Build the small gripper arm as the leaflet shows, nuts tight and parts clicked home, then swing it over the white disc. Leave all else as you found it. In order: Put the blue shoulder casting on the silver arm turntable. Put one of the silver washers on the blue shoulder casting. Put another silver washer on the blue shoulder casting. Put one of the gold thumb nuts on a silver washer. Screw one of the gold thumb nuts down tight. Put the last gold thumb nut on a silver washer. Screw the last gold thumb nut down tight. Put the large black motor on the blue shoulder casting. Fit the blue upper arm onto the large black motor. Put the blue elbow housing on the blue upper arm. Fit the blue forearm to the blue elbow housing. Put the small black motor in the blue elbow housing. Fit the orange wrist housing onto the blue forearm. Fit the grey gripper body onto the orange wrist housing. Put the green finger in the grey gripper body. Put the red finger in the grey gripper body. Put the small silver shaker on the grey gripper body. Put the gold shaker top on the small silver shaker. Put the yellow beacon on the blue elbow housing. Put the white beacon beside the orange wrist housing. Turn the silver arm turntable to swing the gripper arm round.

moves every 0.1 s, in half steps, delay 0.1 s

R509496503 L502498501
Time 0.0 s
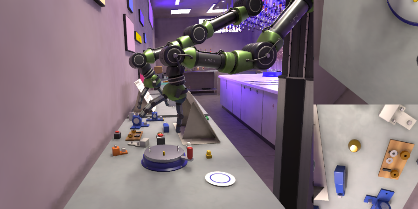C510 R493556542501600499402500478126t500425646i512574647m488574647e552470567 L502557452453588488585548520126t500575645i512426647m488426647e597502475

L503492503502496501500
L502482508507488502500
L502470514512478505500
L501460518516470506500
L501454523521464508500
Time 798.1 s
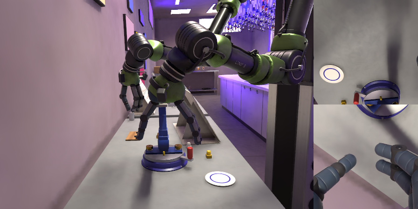C510 R472547474502600501569499428023t500479645i512520647m488520646e552498515 L504549389501600501404500528126t500575645i512426647m488426647e594511426

R486552592499552502500
R488550591499552502500
R492550592499550502500
R490546591497550503500
R489542589496550501500
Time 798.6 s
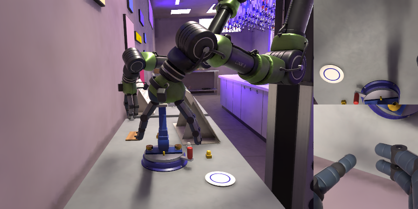C510 R469558492500600499538499408023t500479645i512520647m488520646e550501523 L504549389501600501404500528126t500575645i512426647m488426647e594511426

R487540588496550501500
R487538588496550501500
R486536586497552503500
R486532586499552502500
R486526586498552501500
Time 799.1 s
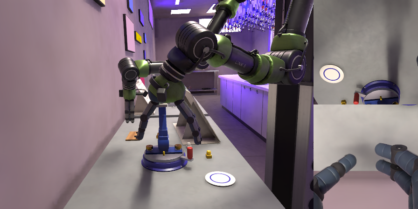C510 R466567511498600496500496400023t500479645i512520647m488520646e547501531 L504549389501600501404500528126t500575645i512426647m488426647e594511426

R487522588498550501500
R487522588496550501500
R489524587496550501500
R492524586496550501500
R494524585498550501500
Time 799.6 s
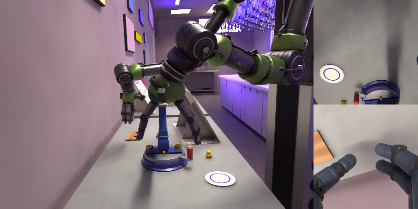C510 R463573529496600495464494407023t500479645i512520647m488520646e541499538 L504549389501600501404500528126t500575645i512426647m488426647e594511426

R498520584498550501500
R501518585498552501500
R503516587498552501500
R504514589498552499500
R505514586498550499500
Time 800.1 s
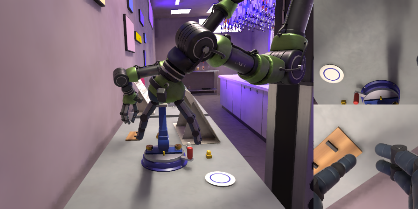C510 R462577546494600496433492426023t500479645i512520647m488520646e537497546 L504549389501600501404500528126t500575645i512426647m488426647e594511426

R506512584498550499500
R510514581498550499500
R512510580498550501500
R515510579499552498500
R517506578499552498500
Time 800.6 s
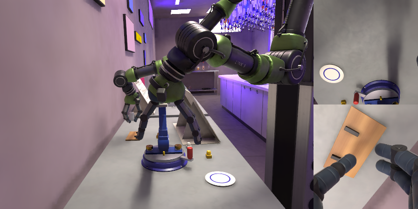C510 R463580563493600496411492454023t500479645i512520647m488520646e533493555 L504549389501600501404500528126t500575645i512426647m488426647e594511426

R517504578499552498500
R522504579499550498500
R524504579499550498500
R528502577498550499500
R528500577498550499500
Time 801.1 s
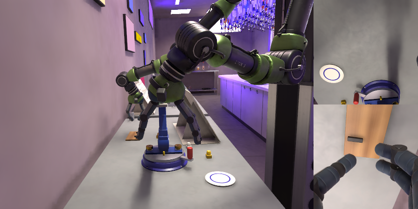C510 R466582579493600498401493489023t500479645i512520647m488520646e531490565 L504549389501600500404500528126t500575645i512426647m488426647e594511426

R529502577499550496500
R529498575499550496500
R531496574499552496500
R535494573499552496500
R537494573499552496500
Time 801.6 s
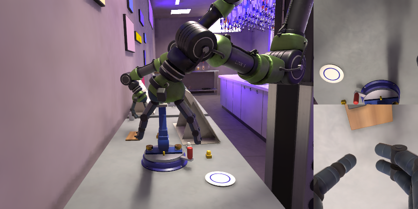C510 R472582595495600499403495525023t500479645i512520647m488520646e531487575 L504549389501600500404500528126t500575645i512426647m488426647e594511426

R540496569499550496500
R542498569499550496500
R546500568499550496500
R545498566499548496500
R533498547499534498500
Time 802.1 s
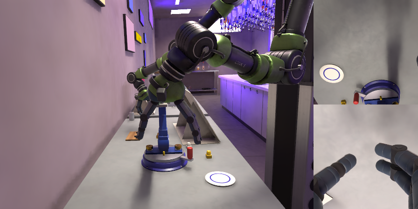C510 R479582610498600500419498558023t500479645i512520647m488520646e534486585 L504549389501600500404500528126t500575645i512426647m488426647e594511426

R520496525
hold
R506496500500502500500
R503498497
hold
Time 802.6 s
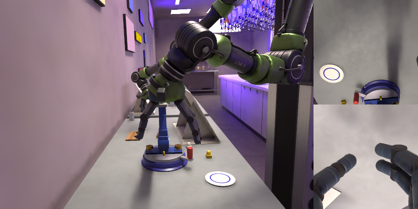C510 R482582615498600499426499567023t500479645i512520647m488520646e536486588 L504549389501600500404500528126t500575645i512426647m488426647e594511426

hold
hold
hold
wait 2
R505494494
R504494493
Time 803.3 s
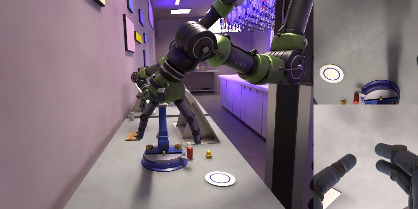C510 R482582615498600499426499567023t500479645i512520647m488520646e535486588 L504549389501600500404500528126t500575645i512426647m488426647e594511426

hold
hold
hold
hold
R511496509500510500500
R519496521500518500500
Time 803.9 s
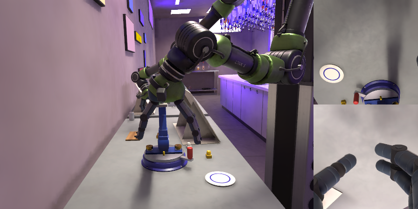C510 R482582614498600499426499567023t500479645i512520647m488520646e537487587 L504549389501600500404500528126t500575645i512426647m488426647e594511426

R530496537499530498500
R537496545499538498500
R545496551499544496500
R548496555499546496500
R550496556499546496500
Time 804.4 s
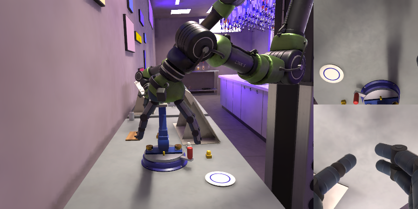C510 R488582622500600499444501583023t500479645i512520647m488520646e542489592 L504549389501600500404500528126t500575645i512426647m488426647e594511426

R550496554499546496500
R551496551497544497500
R553496551499544496500
R556498554499546496500
R558498554499546498500
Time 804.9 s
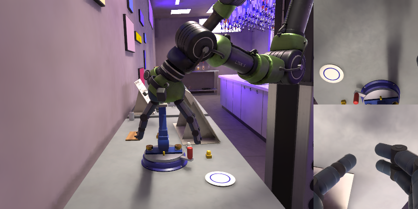C510 R497582633502600497470503595023t500479645i512520647m488520646e548490597 L504549389501600500404500528126t500575645i512426647m488426647e594511426

R557498552498546499500
R559500549498546499500
R562502546499546498500
R564504545499546498500
R566502545499544498500
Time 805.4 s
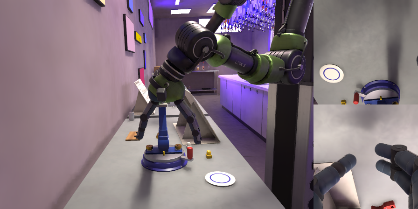C510 R510582644503600495506505600023t500479645i512520647m488520646e559494602 L504549389501600500404500528126t500575645i512426647m488426647e594511426

R568500544499544498500
R568500540499546498500
R568500538499546498500
R571500533500546500500
R575500527500546500500
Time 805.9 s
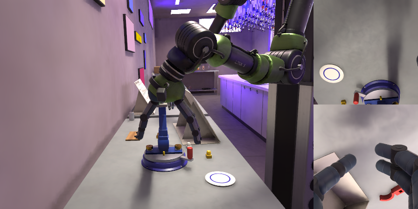C510 R523583653502600494537505593023t500479645i512520647m488520646e569498603 L504549389501600500404500528126t500575645i512426647m488426647e594511426

R580500524502546499500
R582498523502546499500
R583498519504544499500
R581498513504544499500
R583498506504544499500
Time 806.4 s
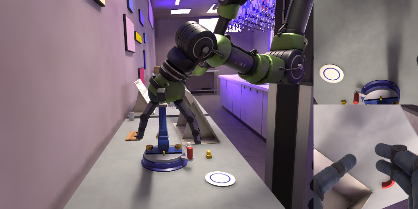C510 R539583658500600494565504576023t500479645i512520647m488520646e580505597 L504549389501600500404500528126t500575645i512426647m488426647e594511426

R584498500504546501500
R585494491506546500500
R587492482506546500500
R583496477508542500500
R577508477508538500500
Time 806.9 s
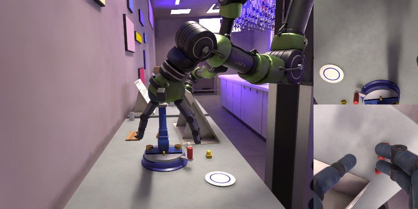C510 R556582658499600498586502551023t500479645i512520647m488520646e590512584 L504549389501600500404500528126t500575645i512426647m488426647e594511426

R557524483506528500500
R536536489504518501500
R519532494502508499500
hold
hold
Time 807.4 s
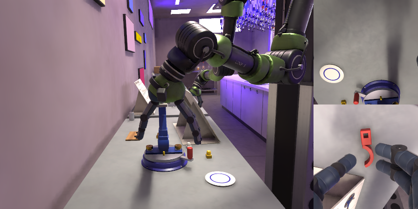C510 R565587655499600501593501537023t500479645i512520647m488520646e593514578 L504549389501600500404500528126t500575645i512426647m488426647e594511426

hold
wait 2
R502498499
R501500502
hold
hold
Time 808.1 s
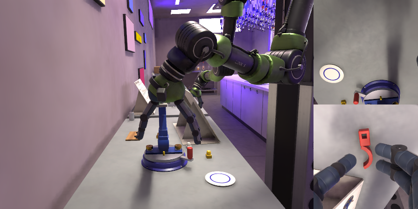C510 R565588655499600501593500537023t500479645i512520647m488520646e593514578 L504549389501600500404500528126t500575645i512426647m488426647e594511426

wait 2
R502502499t500493500i500506500m500506500
R500506500
R499510502
R497512503t500498500
R497512505
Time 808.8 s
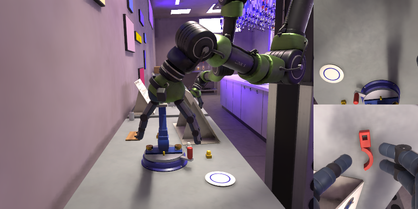C510 R565589655499600501593500537035t500473645i512525647m488525647e593514579 L504549389501600500404500528126t500575645i512426647m488426647e594511426

R497512503
R499512502
R499512502
R501512502500498500500
R501512502
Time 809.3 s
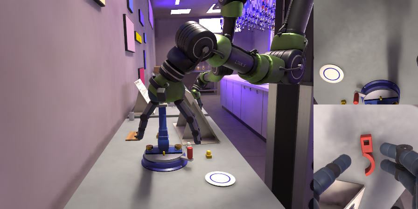C510 R564592656499600501593500537036t500473645i512526647m488526647e593513581 L504549389501600500404500528126t500575645i512426647m488426647e594511426

R501512502
R501514502
R501514502
R501514502
R501512502
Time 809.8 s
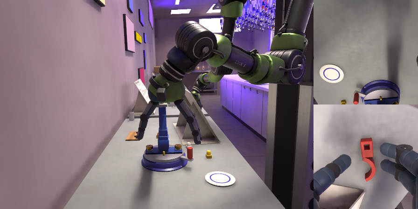C510 R564595656499600501593500538036t500473645i512526647m488526647e592513582 L504549389501600500404500528126t500575645i512426647m488426647e594511426

R500512500
R502512499
R502512499
R502514499
R502514499
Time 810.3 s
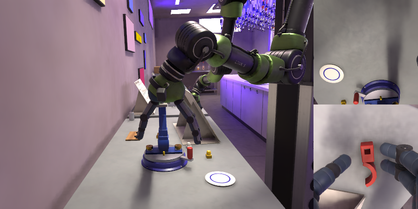C510 R564597657499600501593500538036t500473645i512526647m488526647e592512584 L504549389501600500404500528126t500575645i512426647m488426647e594511426

R502514499
R502512499
R502512499
R502512499
hold
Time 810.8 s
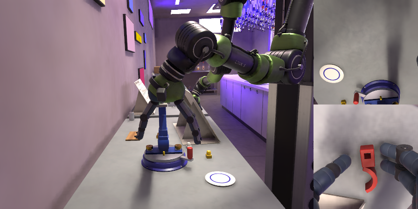C510 R564601657499600501593500538036t500473645i512526647m488526647e592512585 L504549389501600500404500528126t500575645i512426647m488426647e594511426

R502504499
hold
hold
hold
R503500497
R505502494
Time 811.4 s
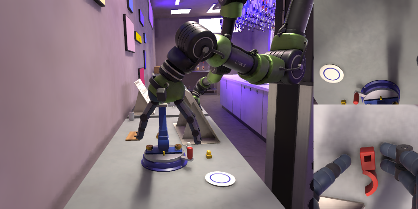C510 R564602657499600501593500538036t500473645i512526647m488526647e592512586 L504549389501600500404500528126t500575645i512426647m488426647e594511426

hold
hold
hold
Rt500504500i500495500m500496500
Rt500505500m500495500
Ri500495500
